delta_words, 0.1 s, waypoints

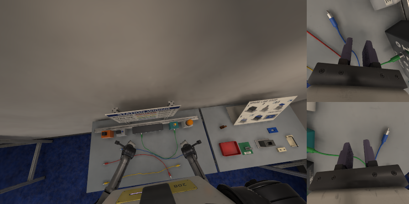R 278 933 -27, 24 95 20, 62 1 -78, 26. L -208 933 -30, -25 95 20, 61 -1 79, 26. Base. Camera 1032, 0 93 36, 100 0 0

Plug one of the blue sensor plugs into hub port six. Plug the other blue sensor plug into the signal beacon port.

R right 10 down 4 near 10 cw 8 L left 13 down 3 near 7 ccw 7 B500500500
